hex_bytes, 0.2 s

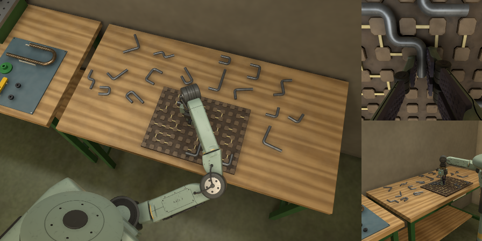R 5 1302 565, 0 100 0, 95 0 -31, 13. Base. Camera 1332, -3 92 39, 100 3 0

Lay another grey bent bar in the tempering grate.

8008008097FA7F87FFC5D800800800
